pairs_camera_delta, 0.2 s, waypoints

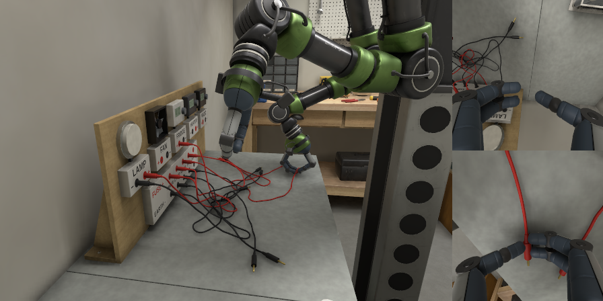R 261 83 1108, 7 92 38, -89 -12 45, 4, tips 0 -12 128, 12 9 130, -12 10 130. L 3 6 524, -20 91 36, -18 33 -93, 20, tips 0 19 129, 12 -18 130, -12 -18 130. Base. Camera 1252, -2 -95 -33

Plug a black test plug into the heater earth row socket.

R: position x=+2 y=+10 z=+2 rotation rx=+0.0 ry=+0.5 rz=+0.2 grip=-4 thumb thumb_x=+0 thumb_y=+9 thumb_z=-5 index index_x=+0 index_y=-6 index_z=-3 middle middle_x=+0 middle_y=-9 middle_z=-4 | L: position x=+0 y=+0 z=+0 thumb thumb_x=+0 thumb_y=+0 thumb_z=+0 index index_x=+0 index_y=-1 index_z=+0 middle middle_x=+0 middle_y=-1 middle_z=+0 | base forward=+0 left=+0 turn_left=+0.0
